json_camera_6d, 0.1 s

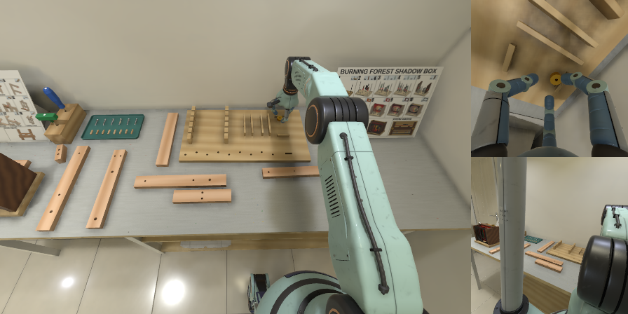R 213 -191 923, 0 46 89, 0 -89 46, 42, tips 0 -29 147, 25 15 147, -26 14 146. Base. Camera 742, 0 -55 -84
{"arm": {"position": [0.213, -0.191, 0.923], "rotation": [-1.000, 0.000, -0.005, -0.003, -0.886, 0.464], "gripper": 0.042, "thumb": [0.000, -0.029, 0.147], "index": [0.025, 0.015, 0.147], "middle": [-0.026, 0.014, 0.146]}, "base": [0.000, 0.000, 0.000]}

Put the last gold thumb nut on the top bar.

{"arm": {"position": [0.213, -0.191, 0.938], "rotation": [-1.000, 0.000, -0.004, -0.002, -0.889, 0.457], "gripper": 0.042, "thumb": [0.000, -0.029, 0.147], "index": [0.025, 0.015, 0.147], "middle": [-0.025, 0.014, 0.147]}, "base": [0.000, 0.000, 0.000]}
